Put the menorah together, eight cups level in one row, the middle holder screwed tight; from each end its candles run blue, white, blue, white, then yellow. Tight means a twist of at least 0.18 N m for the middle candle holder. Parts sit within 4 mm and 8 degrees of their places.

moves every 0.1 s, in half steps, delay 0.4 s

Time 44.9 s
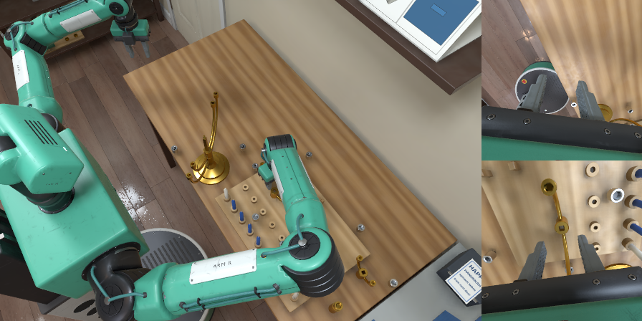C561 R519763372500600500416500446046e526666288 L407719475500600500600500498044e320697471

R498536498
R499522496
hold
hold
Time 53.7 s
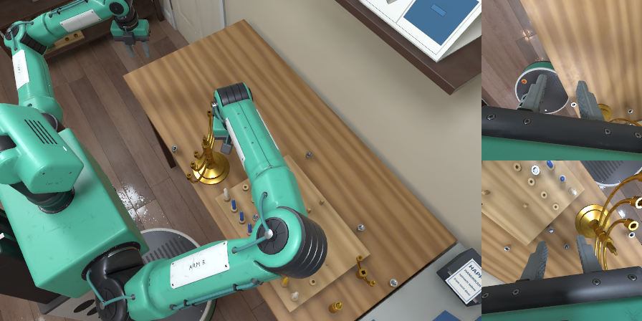C561 R495717375499600501400499500046e515643285 L407719475500600500600500498044e320697471

R576536435500492500500e516540437
R576538431500492498500e512540436
R575538429500492498500e508540438
R578540431500492500504e506542443
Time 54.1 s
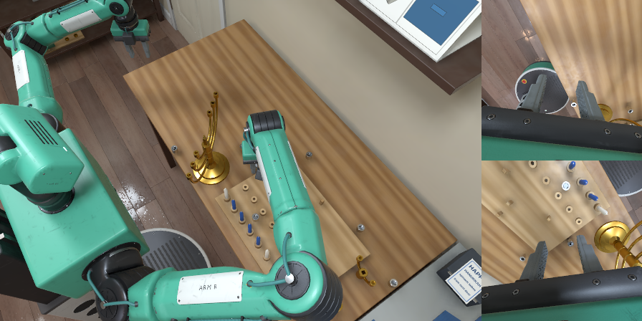C561 R512725362499600500400499493043e520652270 L407719475500600500600500498044e320697471

R578544435500492500500e505542449
R578544437500492498500e504540453
R576542435500492498500e500538458
R574538436500492500500e503550459
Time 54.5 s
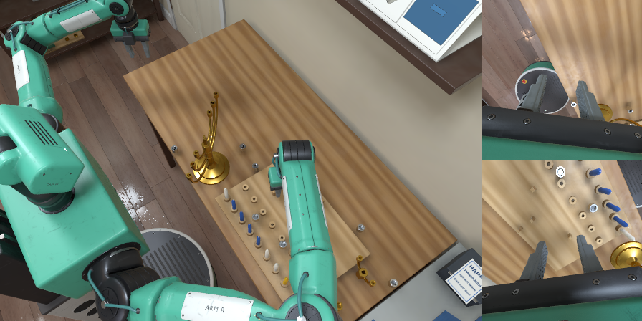C561 R532735345499600500401499486047e522661255 L407719475500600500600500498044e320697471

R574538438500492500500e503554461
R577540439500492498500
R578542437500492498503
R580542435500492498500
